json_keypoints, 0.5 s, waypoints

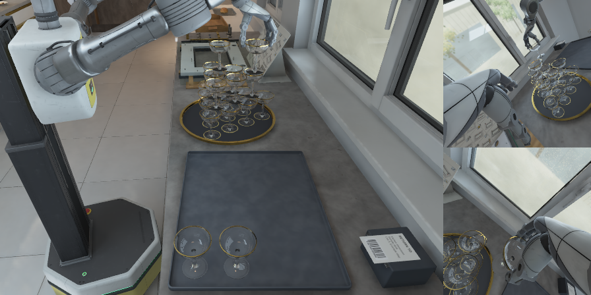R 716 -114 379, -1 0 -100, 99 -12 -1, 75, tips 11 4 134, 25 93 136, 6 98 135, -11 97 131. L 517 348 384, 23 -21 -95, -71 63 -31, 104, tips 9 10 133, 25 -112 135, 6 -113 135, -11 -113 131. Base. Camera 249 -1123 704, 26 77 -58, 95 -32 0
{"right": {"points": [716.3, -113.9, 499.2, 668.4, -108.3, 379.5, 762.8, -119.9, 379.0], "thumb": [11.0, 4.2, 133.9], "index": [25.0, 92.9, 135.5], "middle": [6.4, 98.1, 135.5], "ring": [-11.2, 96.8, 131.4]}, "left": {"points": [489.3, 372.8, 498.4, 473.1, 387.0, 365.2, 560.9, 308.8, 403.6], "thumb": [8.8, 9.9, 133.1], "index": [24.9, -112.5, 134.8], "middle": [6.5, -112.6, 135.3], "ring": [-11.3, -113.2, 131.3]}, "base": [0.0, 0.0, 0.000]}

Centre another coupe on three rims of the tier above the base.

{"right": {"points": [730.6, -3.6, 488.8, 689.5, -6.3, 369.1, 769.9, -1.7, 368.5], "thumb": [7.0, 14.2, 133.9], "index": [24.1, 86.5, 135.5], "middle": [6.4, 95.5, 135.4], "ring": [-10.7, 94.1, 131.4]}, "left": {"points": [489.7, 372.7, 498.4, 473.5, 386.9, 365.1, 561.2, 308.6, 403.5], "middle": [6.5, -112.5, 135.3]}, "base": [0.0, -0.1, 0.000]}
